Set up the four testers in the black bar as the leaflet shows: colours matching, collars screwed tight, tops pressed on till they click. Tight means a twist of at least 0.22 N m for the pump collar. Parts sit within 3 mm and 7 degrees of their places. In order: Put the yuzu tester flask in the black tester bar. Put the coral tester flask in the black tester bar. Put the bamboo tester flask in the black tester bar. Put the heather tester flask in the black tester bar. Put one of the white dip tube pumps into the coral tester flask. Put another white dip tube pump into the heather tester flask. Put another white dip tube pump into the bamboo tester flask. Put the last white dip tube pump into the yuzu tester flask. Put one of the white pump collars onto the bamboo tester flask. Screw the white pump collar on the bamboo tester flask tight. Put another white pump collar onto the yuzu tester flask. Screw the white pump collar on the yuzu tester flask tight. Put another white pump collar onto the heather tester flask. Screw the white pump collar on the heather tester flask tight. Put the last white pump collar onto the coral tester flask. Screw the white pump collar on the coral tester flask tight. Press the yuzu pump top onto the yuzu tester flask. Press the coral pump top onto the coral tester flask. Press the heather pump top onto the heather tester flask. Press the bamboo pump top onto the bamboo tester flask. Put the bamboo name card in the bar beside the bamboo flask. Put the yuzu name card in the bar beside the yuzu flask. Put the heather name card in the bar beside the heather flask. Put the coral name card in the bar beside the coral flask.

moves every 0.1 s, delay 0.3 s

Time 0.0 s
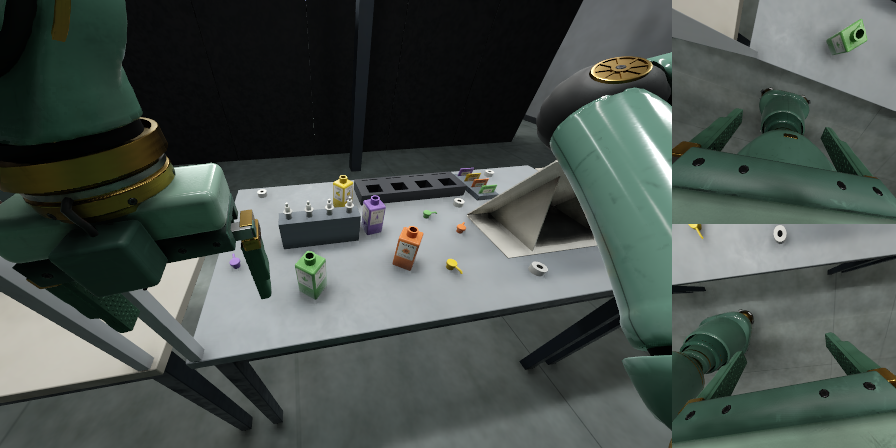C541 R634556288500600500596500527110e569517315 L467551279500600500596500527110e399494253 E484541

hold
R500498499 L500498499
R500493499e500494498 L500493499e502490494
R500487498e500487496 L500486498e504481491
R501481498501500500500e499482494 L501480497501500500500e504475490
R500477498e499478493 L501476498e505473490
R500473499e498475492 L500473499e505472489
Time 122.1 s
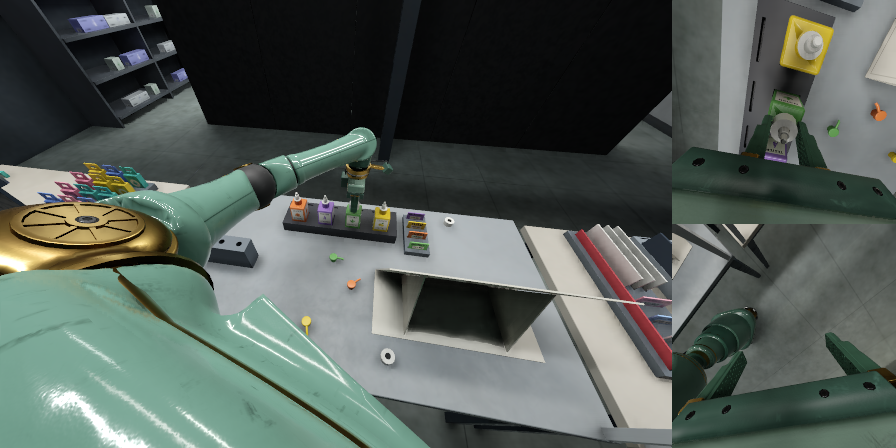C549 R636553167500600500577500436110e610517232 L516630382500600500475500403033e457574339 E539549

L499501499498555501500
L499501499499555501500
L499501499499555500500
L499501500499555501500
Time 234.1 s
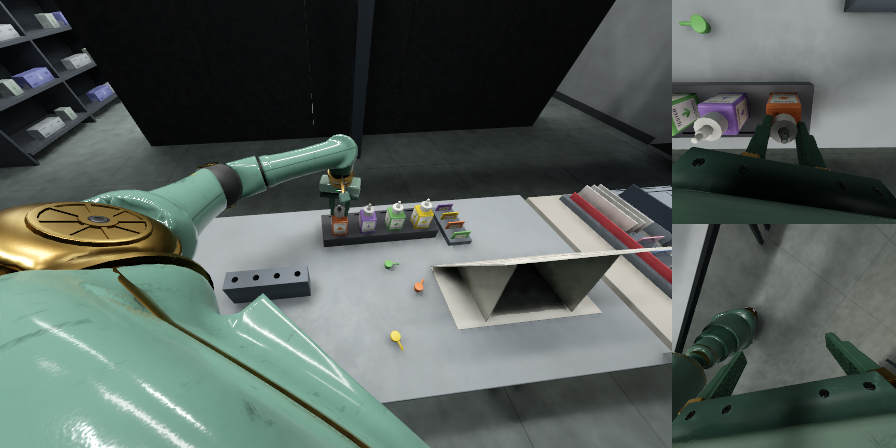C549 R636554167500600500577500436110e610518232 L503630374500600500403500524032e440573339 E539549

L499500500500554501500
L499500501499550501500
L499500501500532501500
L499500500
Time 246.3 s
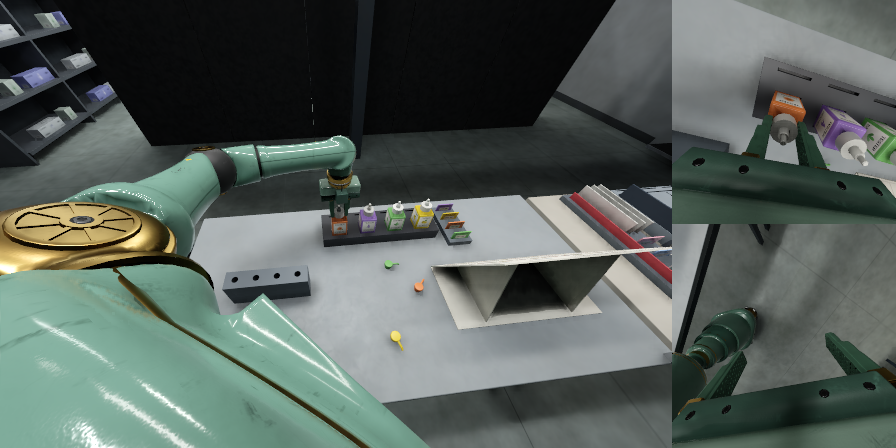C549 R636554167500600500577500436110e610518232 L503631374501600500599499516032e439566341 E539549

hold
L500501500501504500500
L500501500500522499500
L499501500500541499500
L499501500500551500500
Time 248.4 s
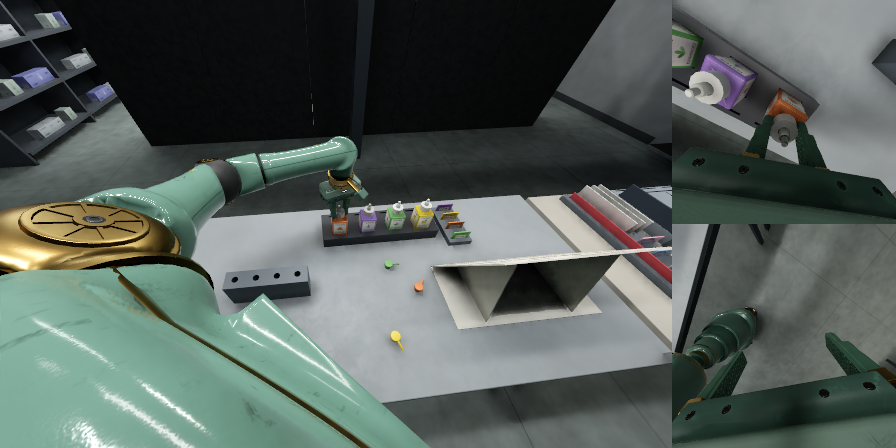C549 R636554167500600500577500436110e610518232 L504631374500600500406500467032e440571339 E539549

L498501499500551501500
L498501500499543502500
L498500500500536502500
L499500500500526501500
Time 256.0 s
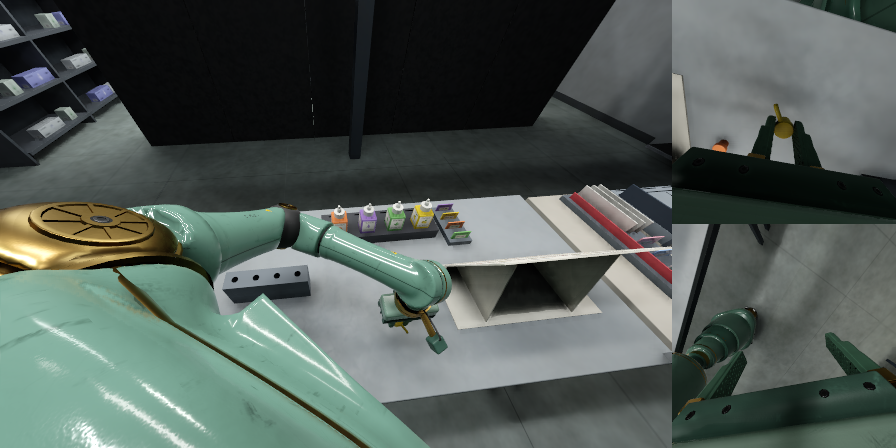C549 R636554167500600500577500436110e610518232 L538645295502600501401502490024e472590326 E539549

L499483538501463500500
L499484537501463500500
L500484536501463500500
L500483536500463500500
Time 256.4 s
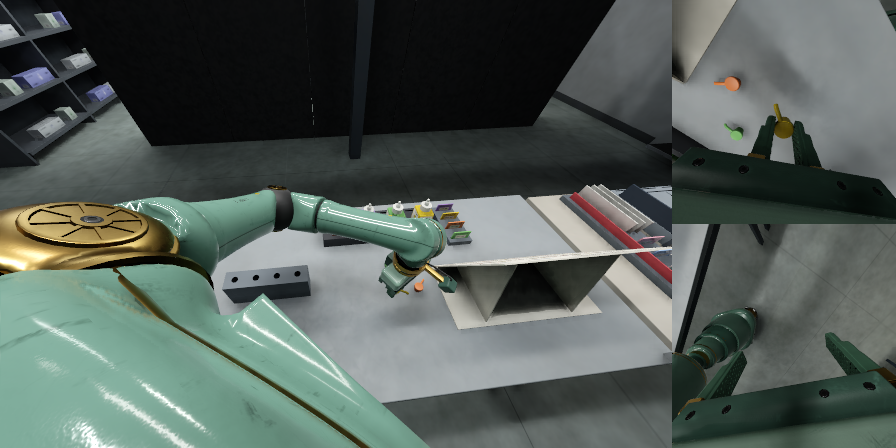C549 R636554167500600500577500436110e610518232 L538636315501600501425501434024e468583333 E539549

L500483537500462500500
L500484537501463500500
L500483537501462500500
L500483537501463500500
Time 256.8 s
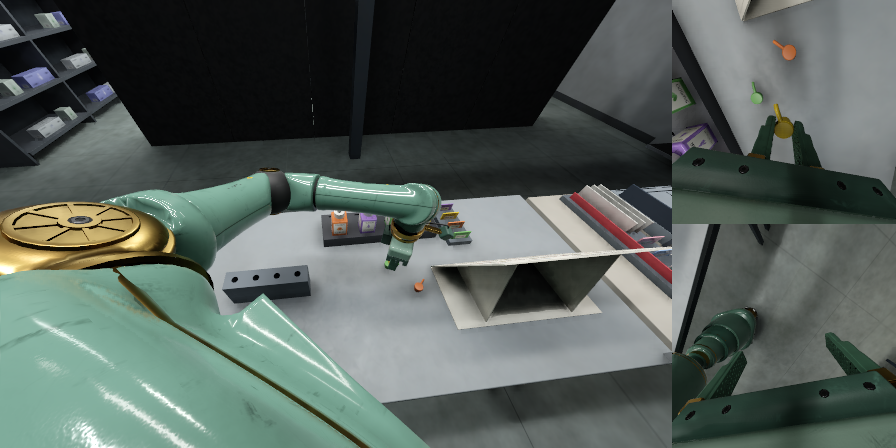C549 R636554167500600500577500436110e610518232 L538629331500600501471501404024e466575337 E539549

L500482540501463500500
L500481542501463500500e505486504
L500480542501466499500
L499482539501470500500
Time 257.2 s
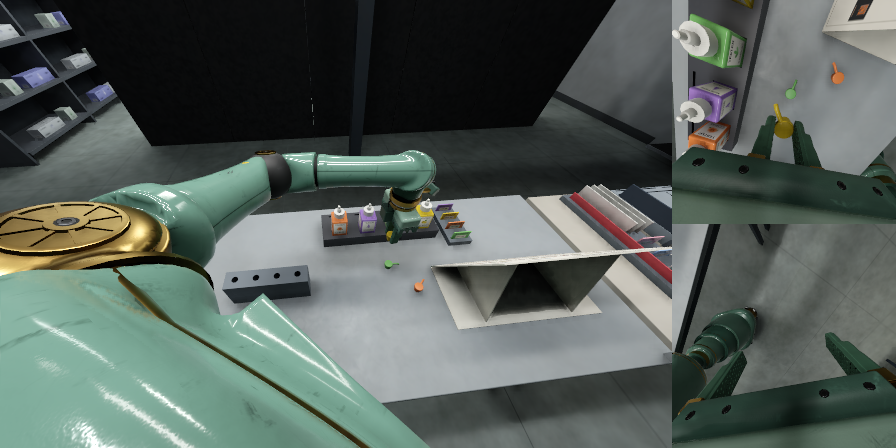C549 R636554167500600500577500436110e610518232 L539622347499600501528501404024e467568341 E539549

L499484533500477500500
L500488524501485500500
L500493514501492500500
hold
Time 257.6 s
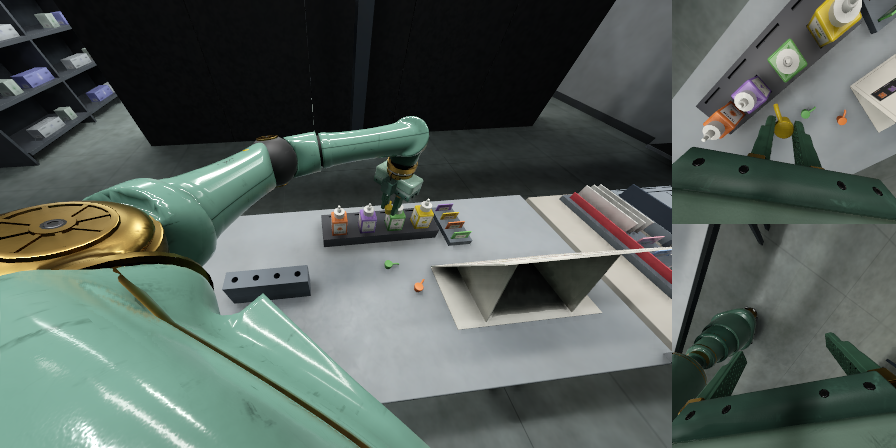C549 R636554167500600500577500436110e610518232 L539614365498600500570501428024e470561342 E539549

hold
hold
hold
B502498501
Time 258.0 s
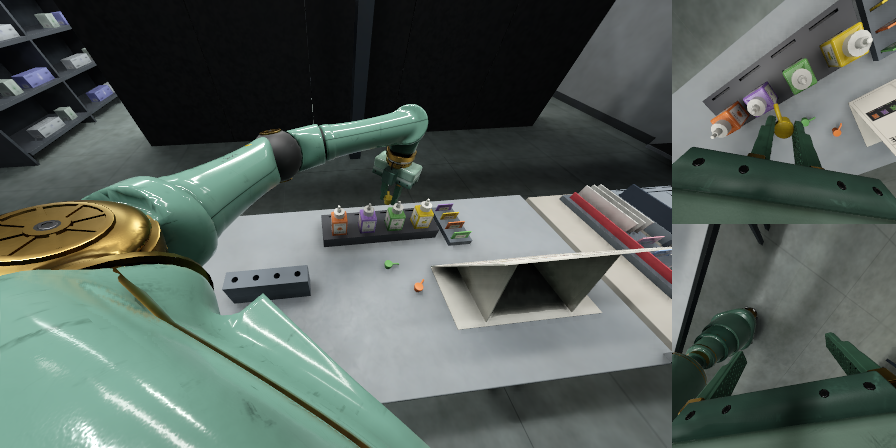C549 R636554167500600500577500436110e610518232 L539612370498600500577501436024e472559343 E539549

B505494504
B508489507
B511485509
B514481512
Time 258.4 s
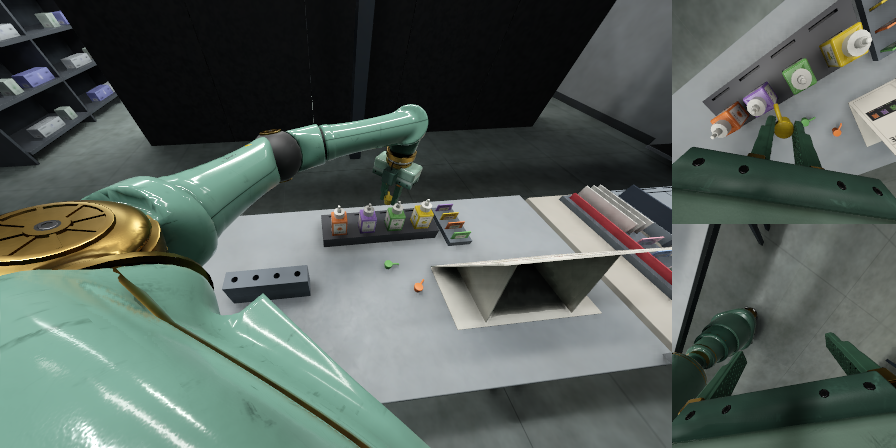C549 R636553167500600500577500436110e610518232 L539612370499600500577501436024e472559343 E539549

B517478514
B520474516
L501500500 B522472518
B524469520
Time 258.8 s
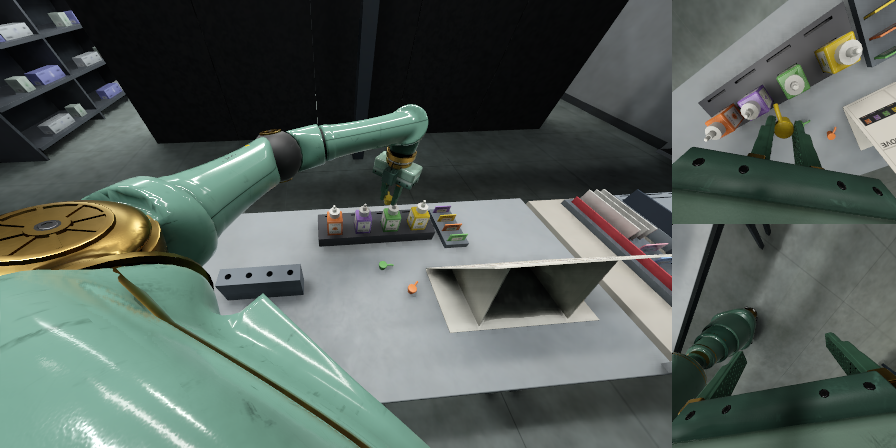C549 R636554167500600500577500436110e609518232 L539612370499600500577501436024e471559343 E539549

B526467521
B527465522
B528464523
B528465522
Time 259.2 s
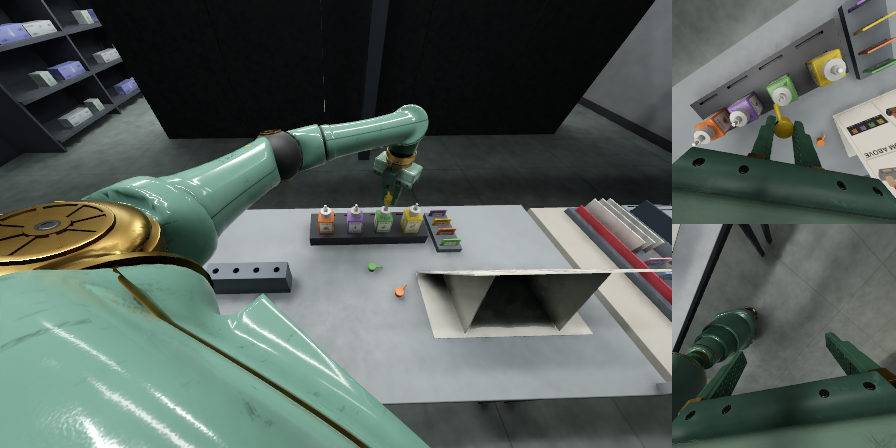C549 R636554167500600500577500436110e608518231 L539612370499600500577501436024e471559343 E539549

B527466522
B527466522
B525468521
B524469519
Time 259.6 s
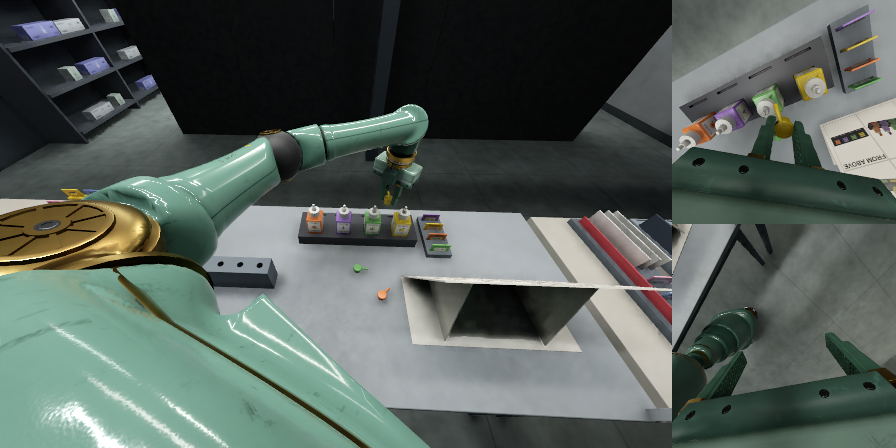C549 R636554167500600500577500436110e608518231 L539612370498600500577501436024e470559343 E539549

B522471518
B520474516
B517479513
B514482511
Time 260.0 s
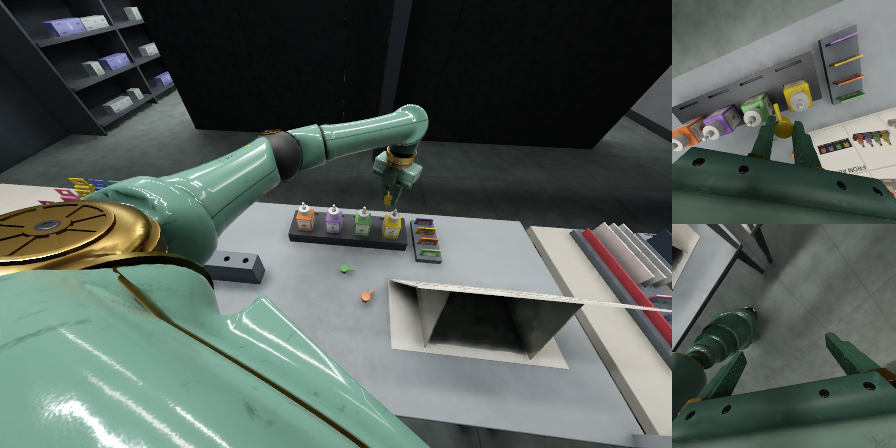C549 R636554167500600500577500436110e610518232 L539612370498600500577501436024e472559343 E539549

B511486509
B508490507
B504494504
hold
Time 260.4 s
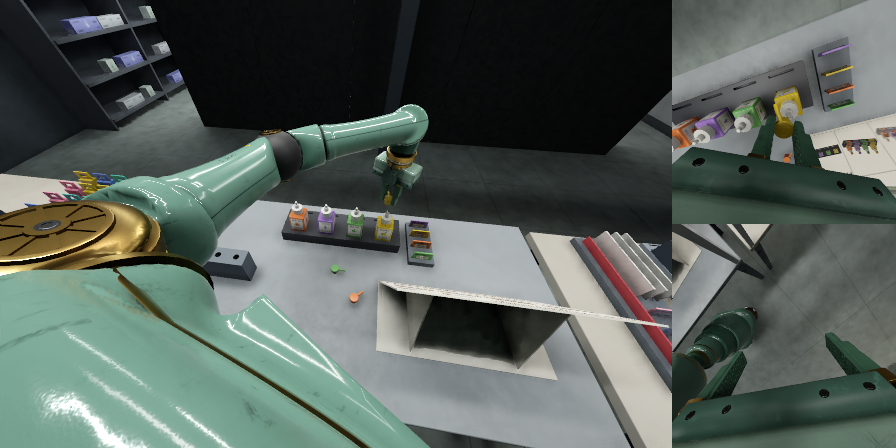C549 R636554167500600500577500436110e610518232 L539612370498600500577501436024e472559342 E539549

hold
hold
hold
hold
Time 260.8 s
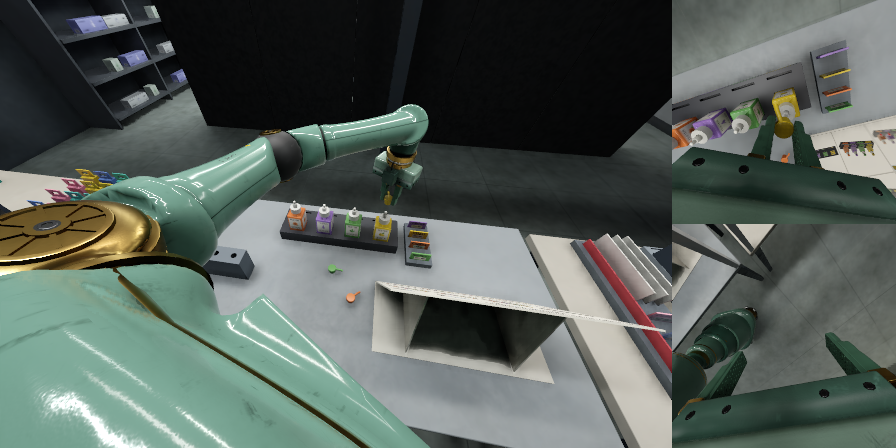C549 R636554167500600500577500436110e610518232 L539612370498600500577501436024e472559343 E539549

hold
hold
L499500499
L500503499
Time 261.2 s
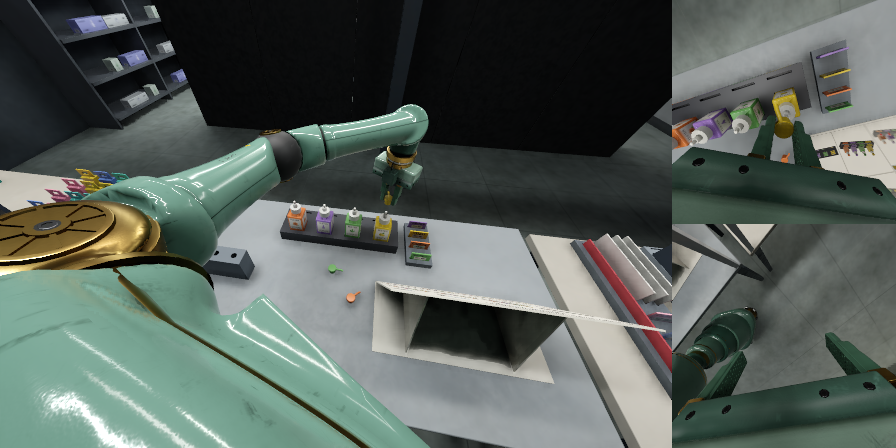C549 R636554167500600500577500436110e610518232 L539612370498600500577501436024e472559343 E539549

L500505498
L500505497500500499500
L499505497
L499505498
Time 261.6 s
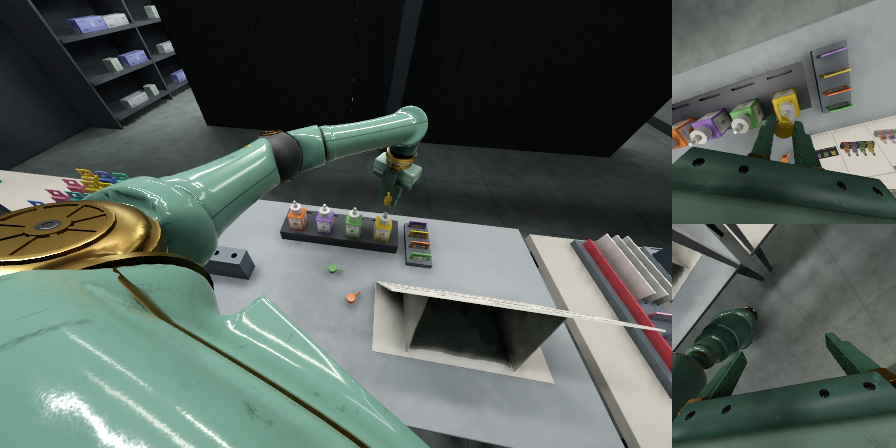C549 R636554167500600500577500436110e610518232 L539613370498600500577501436024e472559343 E539549

L499505498500499499500
L500504498
L500504498
L499505498
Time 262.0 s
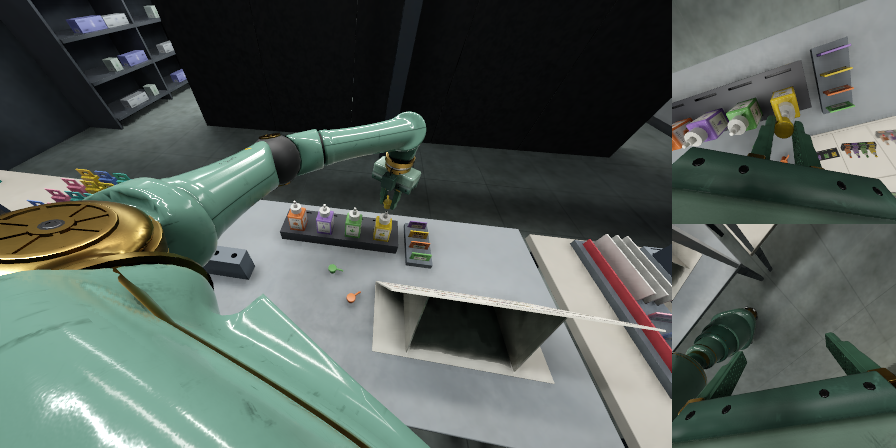C549 R636554167500600500577500436110e610518232 L539615369499600500577501436024e471561342 E539549

L499506498
L499506499500500499500
L500505500
L500505500
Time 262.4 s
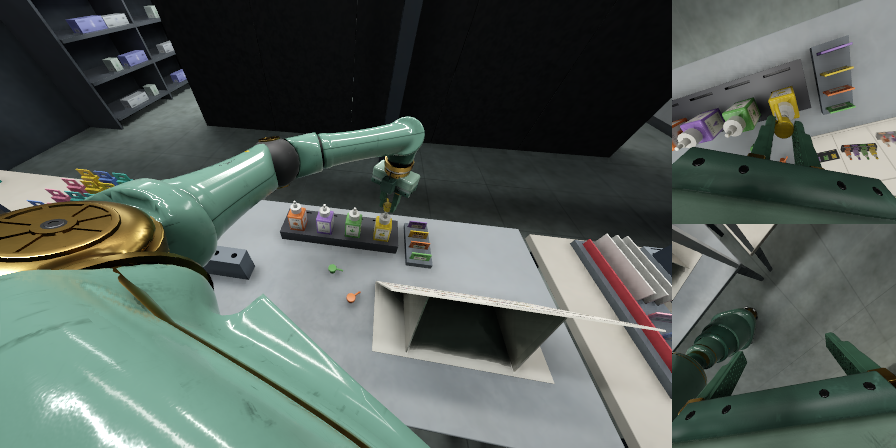C549 R636554167500600500577500436110e610518232 L539618368500600500577500436024e471562342 E539549

L500505499
L499505500
L499505500
L500505499
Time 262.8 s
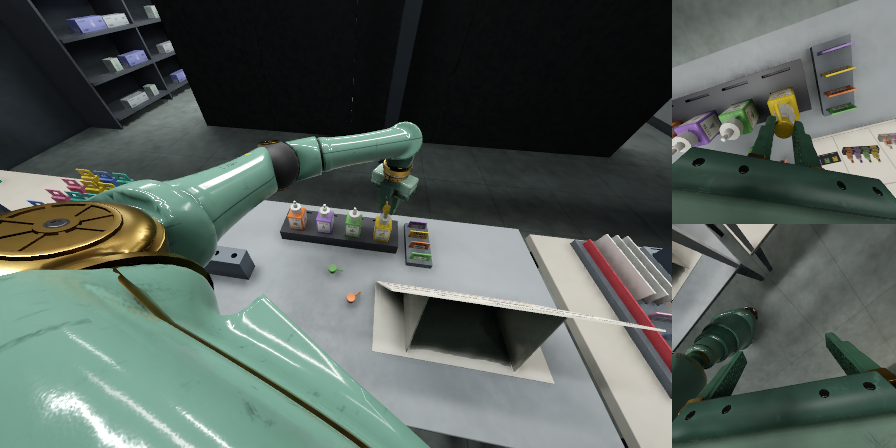C549 R636554167500600500577500436110e610518232 L539620368501600500577499436024e470563342 E539549

L500505499
hold
hold
L500500500
